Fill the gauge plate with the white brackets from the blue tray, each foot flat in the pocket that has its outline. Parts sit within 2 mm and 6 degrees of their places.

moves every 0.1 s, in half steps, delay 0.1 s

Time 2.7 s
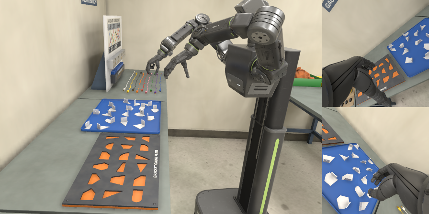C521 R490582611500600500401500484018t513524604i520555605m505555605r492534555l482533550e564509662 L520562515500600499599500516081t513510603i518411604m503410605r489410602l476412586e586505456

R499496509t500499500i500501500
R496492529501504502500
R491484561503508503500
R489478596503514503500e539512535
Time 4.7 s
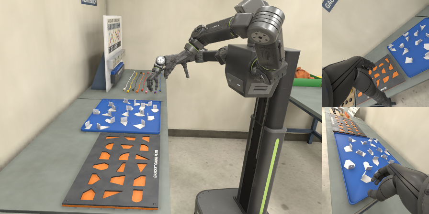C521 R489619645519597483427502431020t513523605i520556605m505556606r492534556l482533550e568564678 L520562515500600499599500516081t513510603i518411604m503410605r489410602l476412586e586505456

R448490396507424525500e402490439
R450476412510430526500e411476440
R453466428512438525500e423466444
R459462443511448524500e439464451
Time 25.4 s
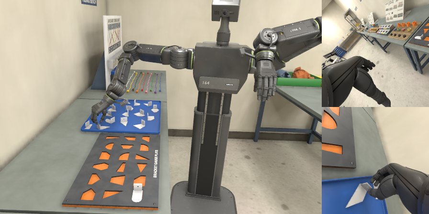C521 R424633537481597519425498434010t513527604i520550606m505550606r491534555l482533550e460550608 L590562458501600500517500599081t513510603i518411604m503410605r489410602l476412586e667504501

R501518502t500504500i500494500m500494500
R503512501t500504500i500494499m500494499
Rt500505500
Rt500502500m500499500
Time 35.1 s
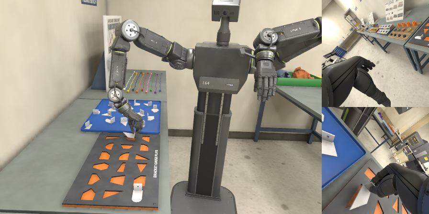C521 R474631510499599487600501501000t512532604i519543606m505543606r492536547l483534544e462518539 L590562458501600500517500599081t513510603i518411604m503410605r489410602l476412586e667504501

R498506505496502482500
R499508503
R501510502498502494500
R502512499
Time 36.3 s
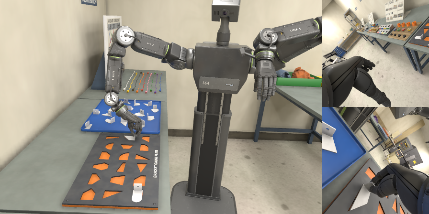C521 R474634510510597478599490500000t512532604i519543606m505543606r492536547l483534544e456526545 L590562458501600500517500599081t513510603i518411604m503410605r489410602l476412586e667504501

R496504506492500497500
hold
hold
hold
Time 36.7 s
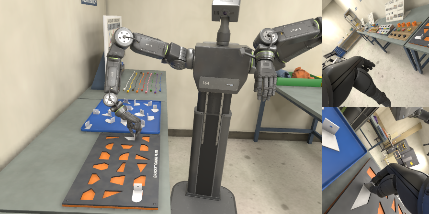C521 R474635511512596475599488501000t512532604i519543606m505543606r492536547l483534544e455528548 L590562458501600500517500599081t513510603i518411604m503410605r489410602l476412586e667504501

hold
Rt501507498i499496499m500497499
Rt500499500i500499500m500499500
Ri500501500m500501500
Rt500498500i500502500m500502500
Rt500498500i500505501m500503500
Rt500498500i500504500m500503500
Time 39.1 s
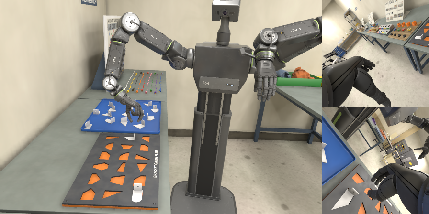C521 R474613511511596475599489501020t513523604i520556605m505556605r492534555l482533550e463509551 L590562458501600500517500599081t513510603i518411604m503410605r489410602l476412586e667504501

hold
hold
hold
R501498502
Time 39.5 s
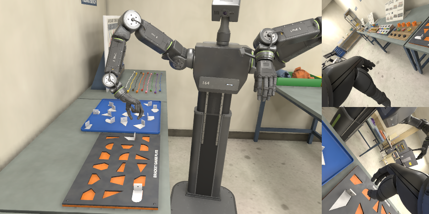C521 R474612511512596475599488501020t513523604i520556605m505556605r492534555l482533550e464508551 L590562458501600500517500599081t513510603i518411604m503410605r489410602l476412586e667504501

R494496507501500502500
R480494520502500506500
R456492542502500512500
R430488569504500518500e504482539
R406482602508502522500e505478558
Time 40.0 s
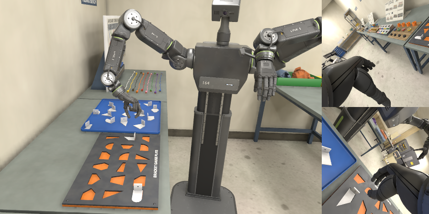C521 R468611516507597476600493501020t513523604i520556605m505556605r492534555l482533550e464507554 L590562458501600500517500599081t513510603i518411604m503410605r489410602l476412586e667504501

R389476636514502527500e507474574
R383472670520504529500e512474588
R385472706524506529500m501500500e516476599
R401474736529510525500e519482608
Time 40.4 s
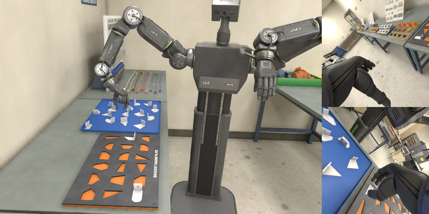C521 R449607540492598484600508499020t513523604i520556605m505556605r492534555l482533550e466503568 L590562458501600500517500599081t513510603i518411604m503410605r489410602l476412586e667504501

R426480761533512520500e522490616
R460488778536514510500e524500621
R497500781537516501500e526512620
R533510774538516492500e527522616
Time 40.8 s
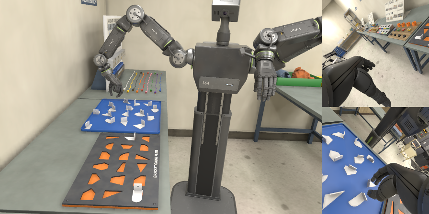C521 R439605582484599501598516493020t513523604i520556605m506556605r492534555l482533550e469502587 L590562458501600500517500599081t513510603i518411604m503410605r489410602l476412586e667504501

R561520753536514487500e525528606
R580526724532512482500e523532594
R589528689528508479500e520536580
R588526653524506478500e518534564
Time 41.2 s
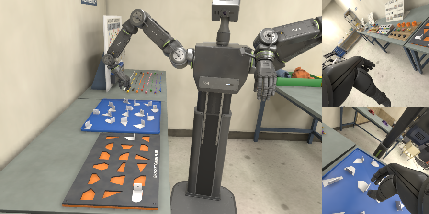C521 R449609620493598517599509488020t513523604i520556605m506556605r492534555l482533550e474507604 L590562459501600500517500599081t513510603i518411604m503410605r489410602l476412586e667504501

R575522613518504480500e514528548
R556514575e509520531
R533508541508502493500e504512516
R518502519505500496500
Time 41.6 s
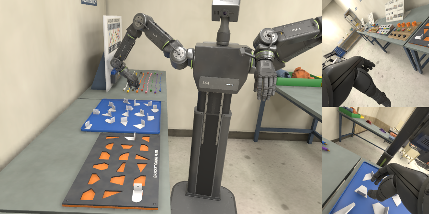C521 R459612635501597524599502487020t513523604i520556605m506556605r492534555l482533550e476510610 L590562459501600500517500599081t513510603i518411604m503410605r489410602l476412586e667504501

hold
hold
hold
R501520502e482512492
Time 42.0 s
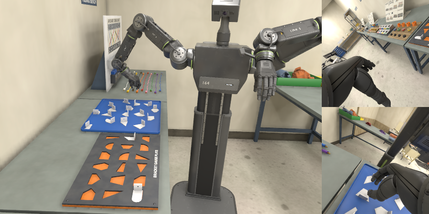C521 R460612636502597526599501487020t513523604i520556605m506556605r492534555l482533550e476511610 L590562458501600500517500599081t513510603i518411604m503410605r489410602l476412586e666504501

R501542502e466526485
R501566502
R502578499
R502574499
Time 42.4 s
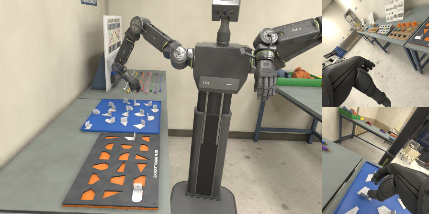C521 R460620636502597526599501487020t513523604i520556605m506556605r492534555l482533550e470516609 L590562458501600500517500599081t513510603i518411604m503410605r489410602l476412586e667504501

R502560499
R503538501
hold
hold
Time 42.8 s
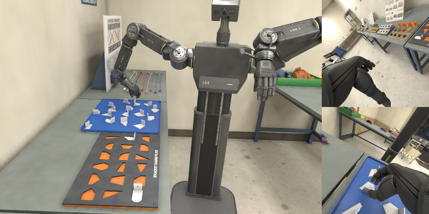C521 R460628636502597526599501487020t513523604i520556605m506556605r492534555l482533550e467522609 L590562459501600500517500599081t513510603i518411604m503410605r489410602l476412586e667504501

hold
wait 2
R502512499t500503500i500498500m500497500
R502524499t500505500i500495500m500495500
R502532499
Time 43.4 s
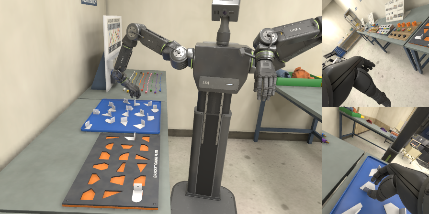C521 R460629636502597526599501487018t513524604i520555605m506554605r492534555l482533550e466524608 L590562458501600500517500599081t513510603i518411604m503410605r489410602l476412586e666504501

R502532499t500505500i500495500m500495500
R502528499t500504500i500495500m500495500
R502520499t500504500i500495500m500495500
R503512501t500504500i500495500m500495500
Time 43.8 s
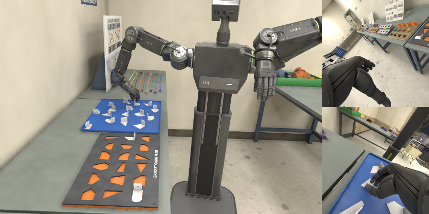C521 R460635635502597526599501487006t513529605i520549605m506548605r492534555l482533550e464528608 L590562458501600500517500599081t513510603i518411604m503410605r489410602l476412586e666504501

Rt500505500i500495500m500495500
Rt500505500i500495500m500495500
Rt500503499i499499499m499498499
Rt500508496i499497498m499497497r500500499l500500499
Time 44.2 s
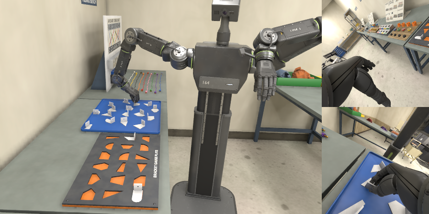C521 R460636635502597526599501487000t513532605i521544606m506544606r492534555l482533550e464528608 L590562458501600500517500599081t513510603i518411604m503410605r489410602l476412586e666504501

R503496501t501513494i498495497m499495496r500500497l500500498
R502478499t501514495m499494497
R503454497l500500498
R504430477500504500500t501512496r500500498l501500498
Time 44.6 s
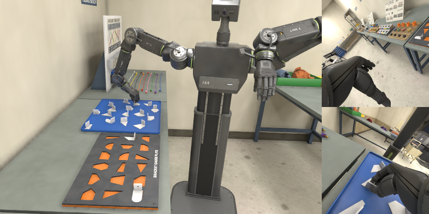C521 R460634635502597526599501487000t513533604i520545605m505545605r492534553l482533548e465526608 L590562459501600500517500599081t513510603i518411604m503410605r489410602l476412586e666504501

R505418451502510499500m500493497r500500498e529430491
R504434415501522497500i499494497r500500498l500500498
R506458385500534496500
R505482366500542494500r499500498l500500498
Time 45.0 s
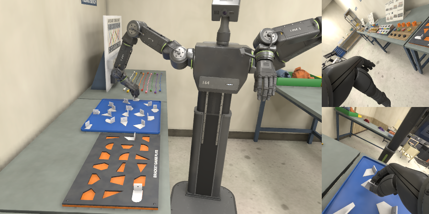C521 R460623627504596526598501480000t513534604i520545605m505545606r492534551l483533546e468516606 L590562459501600500517500599081t513510603i518411604m503410605r489410602l476412586e666504501

R506494357500546494500
R507498354499548492500
R507498354497550493500i498494498m499493496r500501498l500501499e489506489
R509498355497550493500e490510491
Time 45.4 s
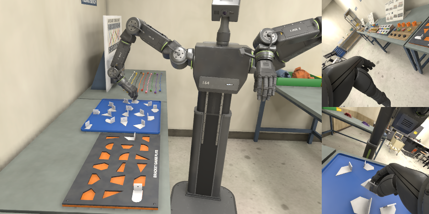C521 R461622607512596525592499460000t513534604i520545605m506545606r491534549l482533544e466516602 L590562458501600500517500599081t513510603i518411604m503410605r489410602l476412586e666504501

R509498353496550495500e491512493
R509500353496550495500e488514490
R507498354496550495500e488512490
R507498354495550493500e485518489
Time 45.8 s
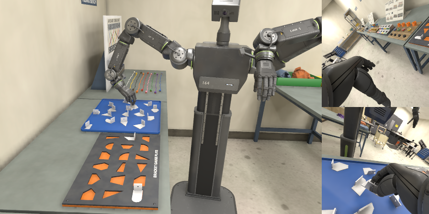C521 R462622581522596520576496435000t513534604i520545605m505544605r492535548l482534544e464517600 L590562458501600500517500599081t513510603i518411604m503410605r489410602l476412586e666504501

R509498355495548493500e483522489
R509498355495548493500
R509498355494550496500
R508498356494550496500
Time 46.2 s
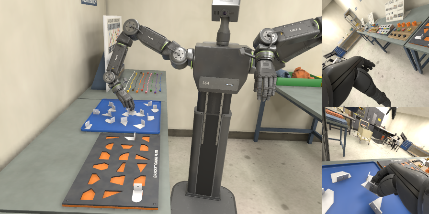C521 R463622558529595512556493418000t513534604i520545605m505544605r492535548l482534544e461521598 L590562458501600500517500599081t513510603i518411604m503410605r489410602l476412586e666504501

R508498356494550496500
R509498355494550496500
R509498355494550496500
R509496355492550497500
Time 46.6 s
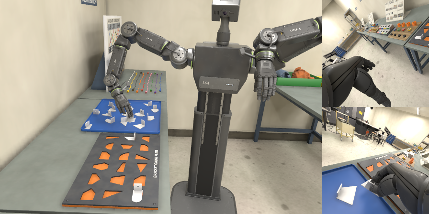C521 R464622535533594502533490406000t513534604i520545605m505544605r492535548l482534543e458525594 L590562458501600500517500599081t513510603i518411604m503410605r489410602l476412586e667504501

R509496355493550498500
R510496357493550498500
R510500362493548498500
R508512379493540498500
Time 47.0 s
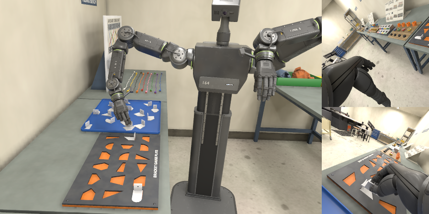C521 R466622511533594491507488401000t513534604i520545605m505544605r492535548l482534543e454531587 L590562458501600500517500599081t513510603i518411604m503410605r489410602l476412586e667504501

R507526401493528498500
R505538434496518500500
R503542463
R503532484
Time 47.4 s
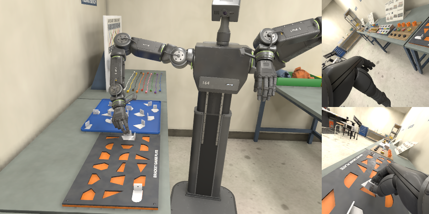C521 R467626496533593484492485401000t513534604i520545605m505544605r492535548l482534543e450541581 L590562458501600500517500599081t513510603i518411604m503410605r489410602l476412586e667504501

hold
R504506499
hold
hold
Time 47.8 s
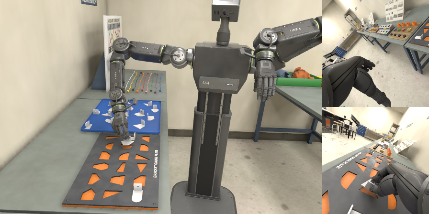C521 R467630495532593483491485402000t513534604i520545605m505544605r492535548l482534543e450544580 L590562458501600500517500599081t513510603i518411604m503410605r489410602l476412586e667504501

hold
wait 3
R503502503497490503500
R503506503494482507500
R504512505493480505500
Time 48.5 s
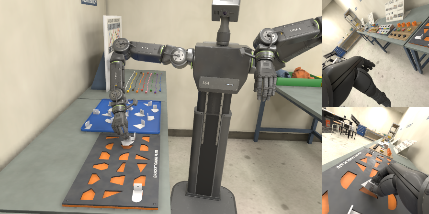C521 R467630495532593483493484402000t513534604i520545605m505544605r492535548l482534543e450544580 L590562458501600500517500599081t513510603i518411604m503410605r489410602l476412586e667504501

R503512503495486504500
R501514504
R501514504
R500510506
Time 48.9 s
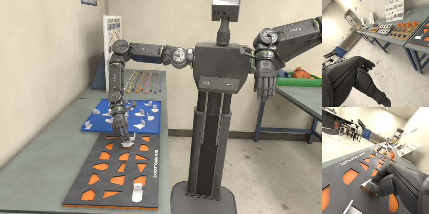C521 R467632495531593483501482402000t513534604i520545605m505544605r492535548l482534543e450547580 L590562458501600500517500599081t513510603i518411604m503410605r489410602l476412586e667504501

R497506508
R496502506501500504500
R500502504505500507500
R503502501507500508500
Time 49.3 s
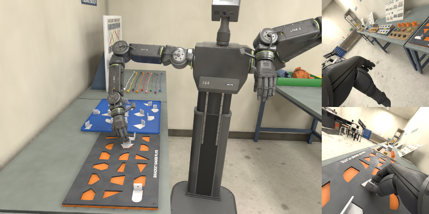C521 R466634495531594483501482402000t513534604i520545605m505544605r492535548l482534543e450547580 L590562458501600500517500599081t513510603i518411604m503410605r489410602l476412586e667504501

R504502499510500509500
R505502496509500507500t500511496r500501499l500501499
R507504495507500508500
hold
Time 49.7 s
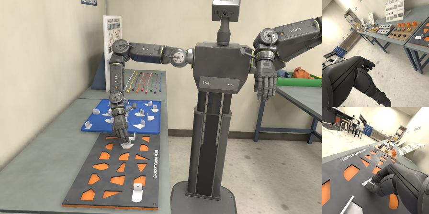C521 R466634495526596488502487401000t513534604i520545605m505544605r492535547l482535543e449545576 L590562458501600500517500599081t513510603i518411604m503410605r489410602l476412586e667504501

hold
hold
R503500501
hold
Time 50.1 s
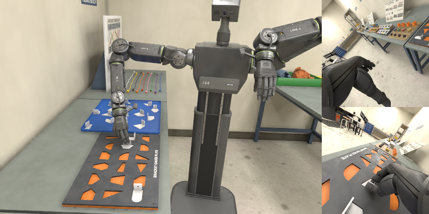C521 R467635495525596489502488401000t513533604i520545605m505544605r492536547l482535543e449544575 L590562458501600500517500599081t513510603i518411604m503410605r489410602l476412586e667504501

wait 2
Rt500506498i500497499m500497498
Rt501500500i500499500m500499500
Rt500499500i500501500m500501500
Rt500498500i500502500m500502500
Rt500498500i500503500m500503500
Rt500498500i500503500m500503500
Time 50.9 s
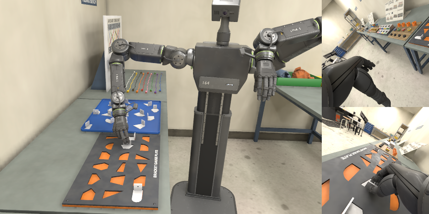C521 R467635494525596489502488401002t513531605i520546605m505546605r492536547l482535543e449544575 L590562458501600500517500599081t513510603i518411604m503410605r489410602l476412586e667504501

Rt500492500i500508500m500509500r500500502l500499503
Ri500508500r500499503
Rm500507500r500498504l500498505
Rr500500504l500500503
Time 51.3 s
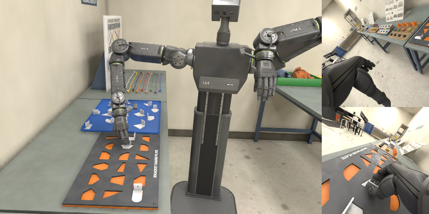C521 R467635494525596489502488401017t513524605i520554605m505554605r492535549l482534545e449544575 L590562458501600500517500599081t513510603i518411604m503410605r489410602l476412586e667504501

Rr500500503l500500503
Rr500500503
hold
Rr500500502l501500501
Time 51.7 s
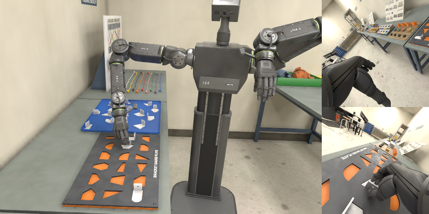C521 R467635494525596489502488401020t513523604i520556605m505556605r492534554l481534549e449544575 L590562458501600500517500599081t513510603i518411604m503410605r489410602l476412586e667504501

R501484504r500500502l501499502
R500462504l500500501
R483446513501500502500l500499501
R453442528502500506500e512448532
R422452549502502510500e514456544
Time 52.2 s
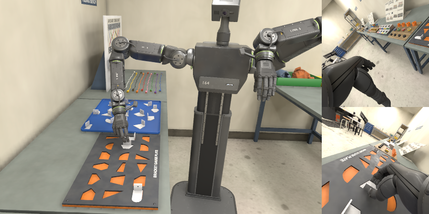C521 R465630495524596489502488401020t513523604i520556605m505556605r492534556l482533550e450538577 L590562458501600500517500599081t513510603i518411604m503410605r489410602l476412586e667504501

R399470566503504514500e515468552
R387486581502504516500
R386496588503504518500
R389498596503504520500
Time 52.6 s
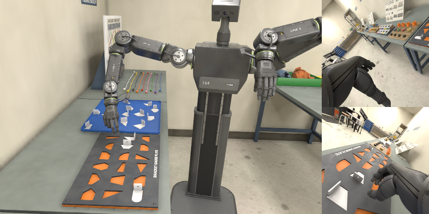C521 R449625505517598490502489401020t513523604i520556605m505556605r492534556l482533550e453534586 L590562458501600500517500599081t513510603i518411604m503410605r489410602l476412586e667504501

R395500602506504521500
R400498608506504521500
R407498616506504521500
R416498622505504519500
